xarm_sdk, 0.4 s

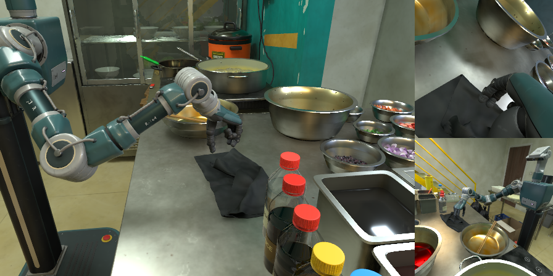R 603 -243 877, 1 1 -100, 86 50 1, 52, tips 15 14 125, 23 80 126, 6 80 125, -10 40 66, -21 39 60. Camera 474 -988 1253, 10 90 -43, 99 -12 0
arm.set_servo_cartesian([602.8, -243.1, 877.2, 179.5, -0.1, 120.1])
arm.set_gripper_position(457)
arm.move_thumb(15.1, 13.6, 124.7)
arm.move_index(23.4, 80.0, 125.5)
arm.move_middle(6.1, 80.4, 125.2)
arm.move_ring(-10.0, 40.5, 66.0)
arm.move_little(-21.3, 39.1, 59.6)

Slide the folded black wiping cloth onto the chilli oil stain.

arm.set_servo_cartesian([592.3, -233.0, 838.3, 179.9, 0.1, 111.3])
arm.move_thumb(15.2, 13.4, 124.7)
arm.move_index(23.4, 80.2, 125.6)
arm.move_middle(6.1, 80.0, 125.3)
arm.move_ring(-10.1, 40.0, 66.1)
arm.move_little(-20.6, 39.1, 59.7)
